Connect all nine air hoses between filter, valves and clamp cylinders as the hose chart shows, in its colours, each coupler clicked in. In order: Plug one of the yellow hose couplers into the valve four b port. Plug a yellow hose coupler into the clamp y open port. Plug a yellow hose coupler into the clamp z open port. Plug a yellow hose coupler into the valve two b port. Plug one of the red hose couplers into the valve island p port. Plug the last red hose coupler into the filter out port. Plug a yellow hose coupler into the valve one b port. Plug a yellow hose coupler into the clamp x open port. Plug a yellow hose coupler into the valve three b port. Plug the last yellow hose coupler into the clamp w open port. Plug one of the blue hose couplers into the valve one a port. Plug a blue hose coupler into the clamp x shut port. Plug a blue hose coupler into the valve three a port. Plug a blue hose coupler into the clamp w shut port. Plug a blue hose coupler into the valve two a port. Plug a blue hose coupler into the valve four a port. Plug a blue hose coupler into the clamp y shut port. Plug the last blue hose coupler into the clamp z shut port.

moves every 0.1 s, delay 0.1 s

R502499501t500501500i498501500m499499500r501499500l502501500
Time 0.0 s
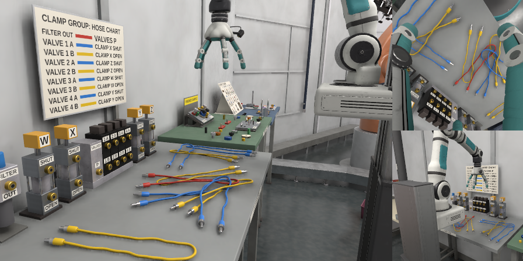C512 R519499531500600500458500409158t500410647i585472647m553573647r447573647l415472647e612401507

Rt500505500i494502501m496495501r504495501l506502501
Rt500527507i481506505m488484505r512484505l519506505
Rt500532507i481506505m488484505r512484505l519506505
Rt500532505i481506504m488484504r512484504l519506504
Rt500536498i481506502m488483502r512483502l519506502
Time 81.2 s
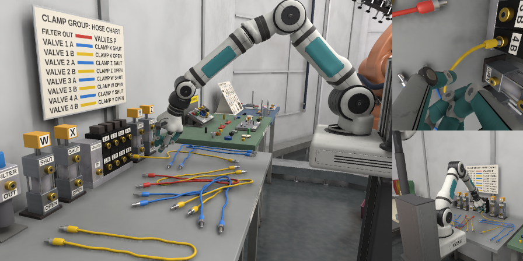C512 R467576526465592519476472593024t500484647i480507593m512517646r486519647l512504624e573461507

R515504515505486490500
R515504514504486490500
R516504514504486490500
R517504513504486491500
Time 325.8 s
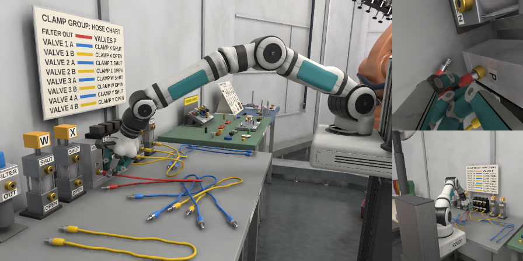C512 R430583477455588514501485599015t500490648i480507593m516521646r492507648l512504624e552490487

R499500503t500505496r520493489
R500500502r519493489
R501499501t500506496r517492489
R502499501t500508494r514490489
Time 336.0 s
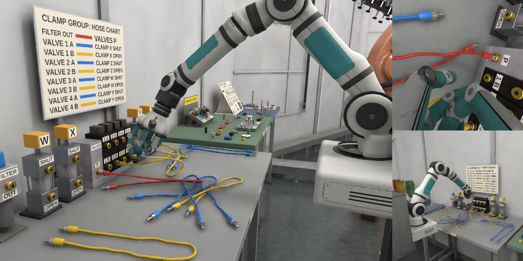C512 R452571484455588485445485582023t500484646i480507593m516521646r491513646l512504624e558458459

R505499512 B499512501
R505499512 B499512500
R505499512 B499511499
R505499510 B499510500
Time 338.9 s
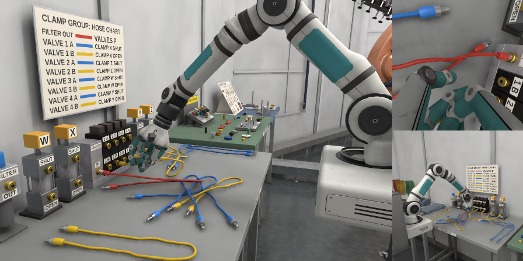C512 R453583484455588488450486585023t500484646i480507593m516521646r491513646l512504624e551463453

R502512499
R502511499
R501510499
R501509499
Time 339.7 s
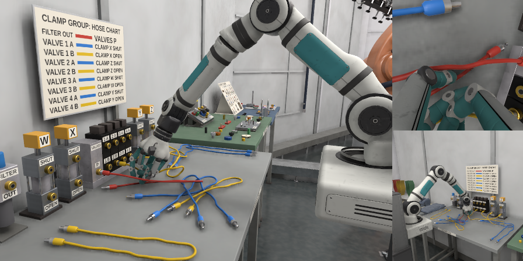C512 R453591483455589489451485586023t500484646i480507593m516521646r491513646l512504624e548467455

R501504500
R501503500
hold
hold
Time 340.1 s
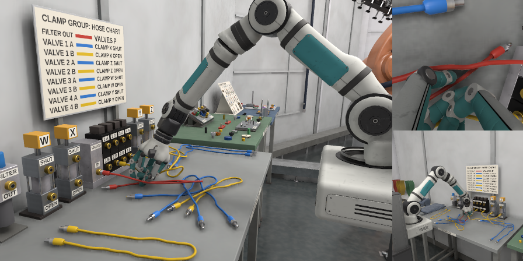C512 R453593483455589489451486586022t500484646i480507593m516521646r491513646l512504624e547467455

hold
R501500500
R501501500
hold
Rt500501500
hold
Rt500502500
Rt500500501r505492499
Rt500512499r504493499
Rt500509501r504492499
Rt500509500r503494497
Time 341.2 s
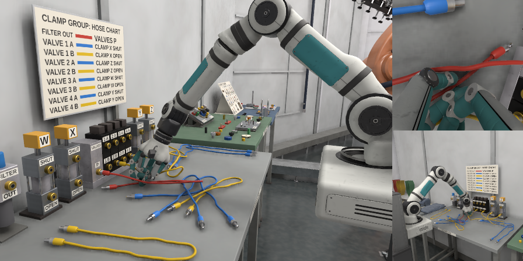C512 R453593483455589489451486586015t500491646i480507593m516521646r495509646l512504624e547467455

Rt500512496r502493497
Rt500515492
Rt500511493r502493497
Rt500499499
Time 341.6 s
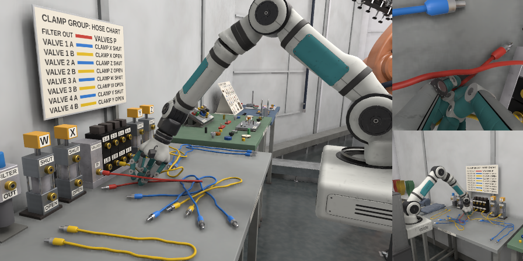C512 R453593483455588489451486586013t500495648i480507593m516521646r496511648l512504624e547467455

Rt500489502
Rt500485503
Rt500485503r502495497
Rt500488502
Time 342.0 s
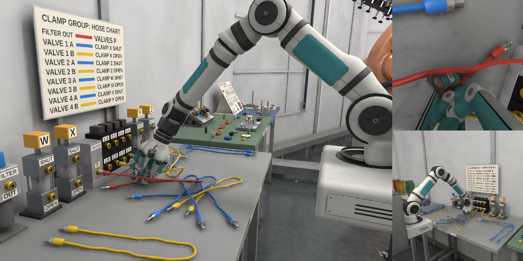C512 R453593483455588489451485586016t500487648i480507593m516521646r495507646l512504624e547467455

Rt500497499
Rt500507495
Rt500519490
Rt500527484
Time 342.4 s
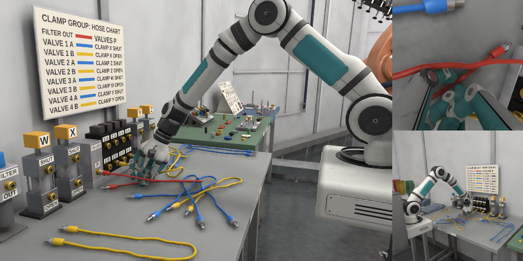C512 R453593483455588489451486586014t500485646i480507593m516521646r498504644l512504624e547468455

R502499501t500526483
R502498501t500522486
R503497501t500509495
R504497502t500504498
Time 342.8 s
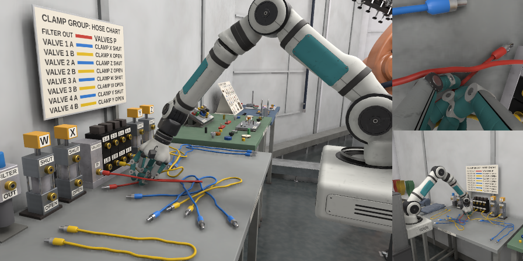C512 R454593483455588489451486586012t500494645i480507593m516521646r499510645l512504624e547467455

R504497502500501501500t500503498
R505497501500502500500t500505496
R508497502500502500500
R510497503500503500500
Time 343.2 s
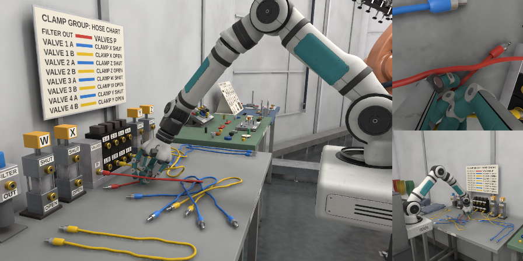C512 R455592484454588490452485587013t500491646i480507593m516521646r499509645l512504624e549466455

R511497503500505500500t500507495
R512498503500505500500
R512498504500505500500
R513498504500505500500
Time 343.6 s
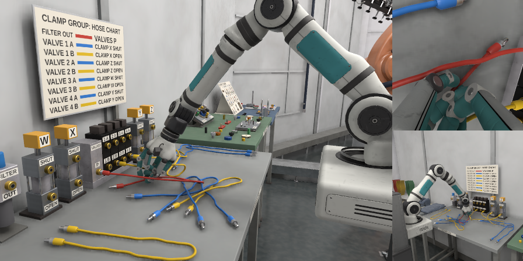C512 R459591485454588493457485589013t500491646i480507593m516521646r499508645l512504624e551464454

R513498504500505500500
R512498504500505500500
R511498503499505500500
R508498502499504500500
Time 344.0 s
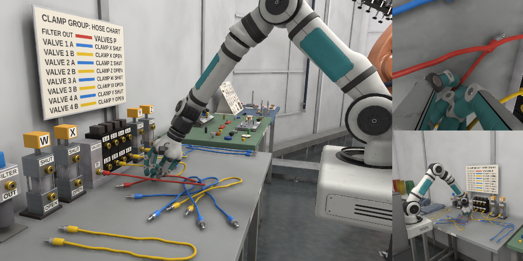C512 R465591487453588497465485593013t500491646i480507593m516521646r499508645l512504624e554461454

R505499501500502500500
hold
hold
hold
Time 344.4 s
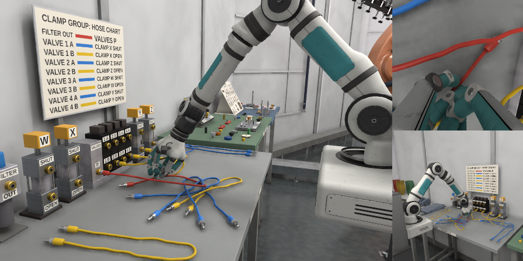C512 R466591487453588498468486594013t500491646i480507593m516521646r499508645l512504624e555460453

Rt500507496
hold
hold
hold
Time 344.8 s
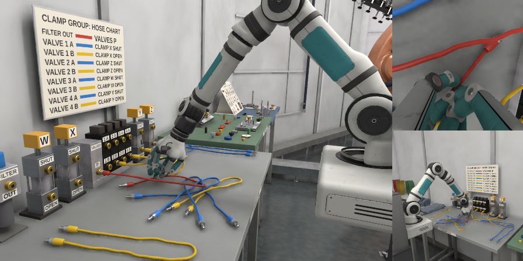C512 R466591487453588498468486594013t500491646i480507593m516521646r499509645l512504624e555460453

hold
Rt500506497
hold
Rt500505497
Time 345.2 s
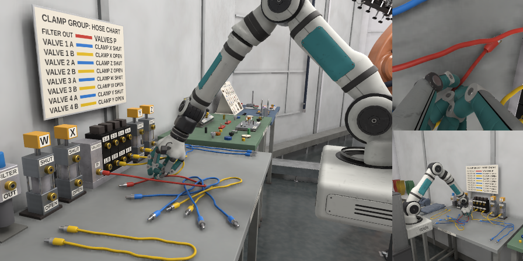C512 R466591487453588498468486594013t500491646i480507593m516521646r499509646l512504624e555460453

Rt500504498
hold
hold
hold
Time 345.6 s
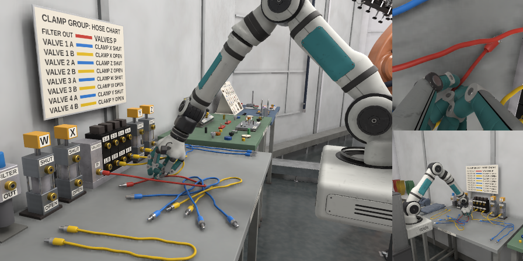C512 R466591487453588498468486594014t500491646i480507593m516521646r499509646l512504624e555460453

hold
hold
hold
hold
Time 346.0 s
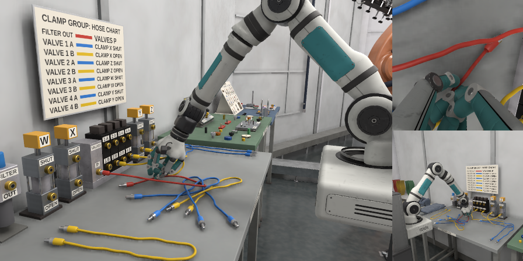C512 R466591487453588498468486594014t500491646i480507593m516521646r499510646l512504624e555460453

hold
hold
hold
hold
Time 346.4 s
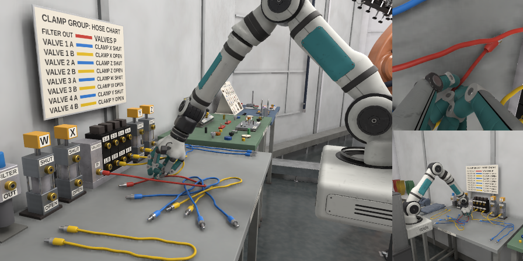C512 R466591487453588498468486594014t500491646i480507593m516521646r499510646l512504624e555460453

hold
hold
hold
hold
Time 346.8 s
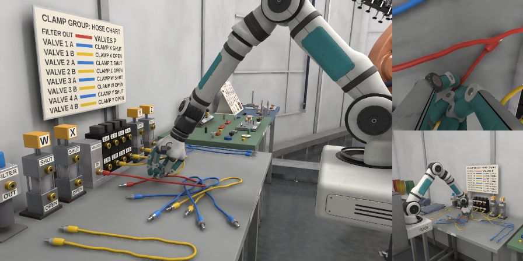C512 R466591487453588498468486594014t500491646i480507593m516521646r499510646l512504624e555460453

hold
hold
hold
hold
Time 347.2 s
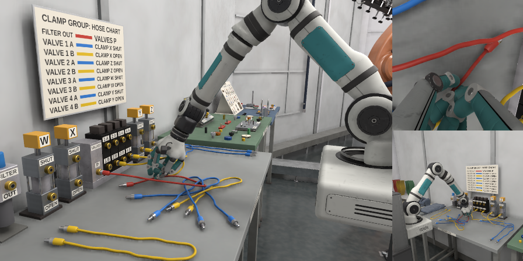C512 R466591487453588498468486594014t500491646i480507593m516521646r499510646l512504624e555460453

hold
hold
hold
hold
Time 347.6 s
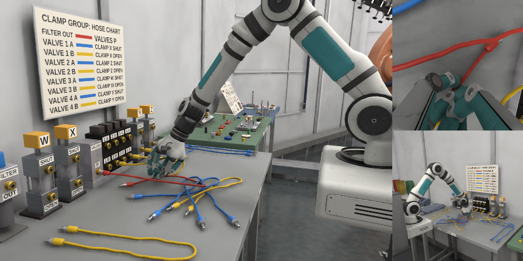C512 R466591487453588498468486594014t500491646i480507593m516521646r499510646l512504624e555460453

hold
hold
hold
hold
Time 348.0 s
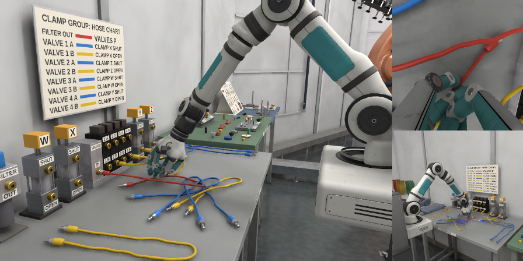C512 R466591487453588498468486594014t500491646i480507593m516521646r499510646l512504624e555460453

hold
hold
hold
hold
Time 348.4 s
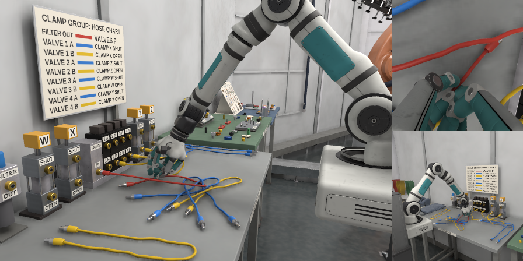C512 R466591487453588498468486594014t500491646i480507593m516521646r499510646l512504624e555460453

hold
hold
hold
hold
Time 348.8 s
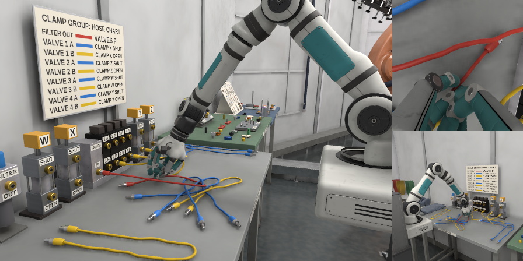C512 R466591487453588498468486594014t500491646i480507593m516521646r499510646l512504624e555460453

hold
hold
hold
hold
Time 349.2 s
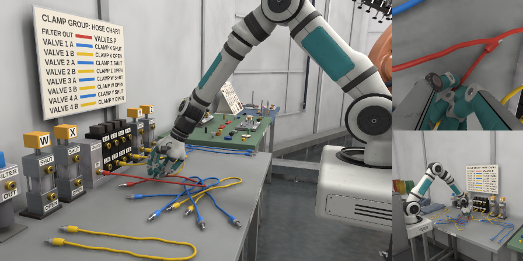C512 R466591487453588498468486594014t500491646i480507593m516521646r499510646l512504624e555460453

hold
hold
hold
hold
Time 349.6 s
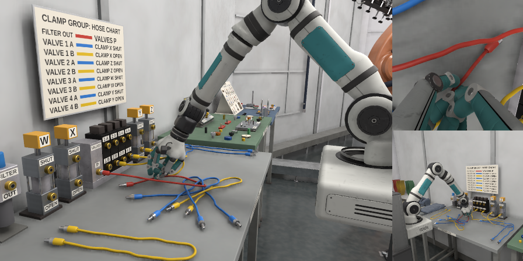C512 R466591487453588498468486594014t500491646i480507593m516521646r499510646l512504624e555460453

hold
hold
hold
hold
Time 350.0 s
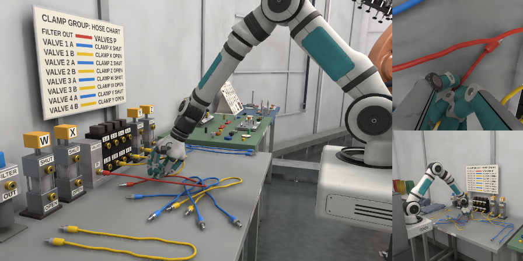C512 R466591487453588498468486594014t500491646i480507593m516521646r499510646l512504624e555460453

hold
hold
hold
hold
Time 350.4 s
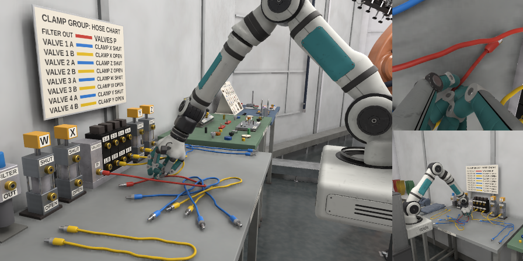C512 R466591487453588498468486594014t500491646i480507593m516521646r499510646l512504624e555460453

hold
hold
hold
hold
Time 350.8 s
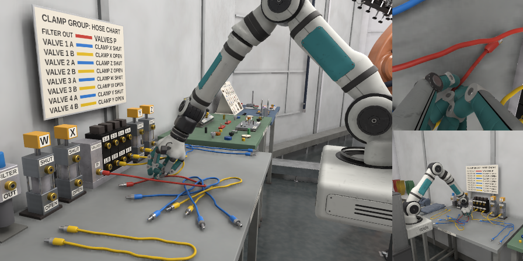C512 R466591487453588498468486594014t500491646i480507593m516521646r499510646l512504624e555460453

hold
hold
hold
hold
